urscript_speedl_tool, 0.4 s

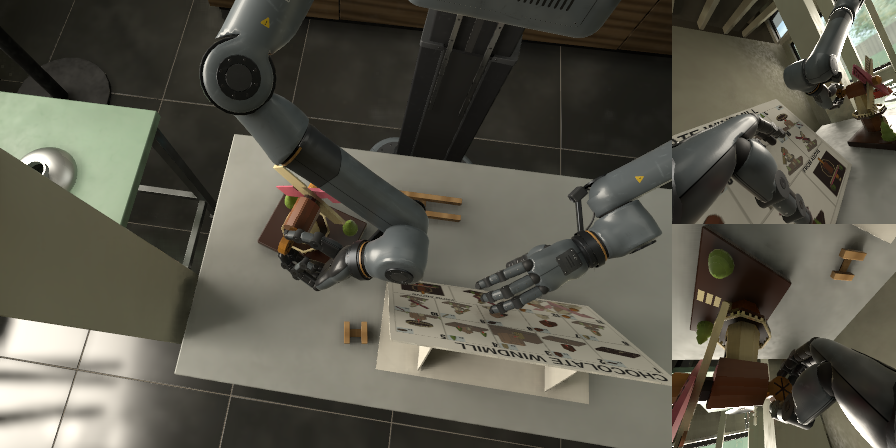R -100 778 213, -90 4 44, -20 85 -48, 30, tips 16 23 123, 26 70 125, 6 69 124, -13 42 57. L 279 809 159, -60 79 -13, 64 58 50, 96, tips 17 13 122, 29 -106 123, 6 -107 125, -18 -107 121. Base. Camera 957, -2 95 31, 100 2 0

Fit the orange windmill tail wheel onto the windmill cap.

speedl(in_tool([0.016, -0.010, -0.001, 0.00, 0.00, 0.00]), a=5) # right
rq_move(215) # right
set_thumb([0.000, 0.000, 0.000]) # right
set_index([0.000, 0.000, 0.000]) # right
set_middle([0.000, 0.000, 0.000]) # right
set_ring([0.000, 0.000, 0.000]) # right
speedl(in_tool([0.000, 0.000, 0.000, 0.00, 0.00, 0.00]), a=5) # left
rq_move(0) # left
set_thumb([0.000, 0.000, 0.000]) # left
set_index([0.000, 0.000, 0.000]) # left
set_middle([0.000, 0.000, 0.000]) # left
set_ring([0.000, 0.000, 0.000]) # left
set_base([0.000, 0.000, 0.000])
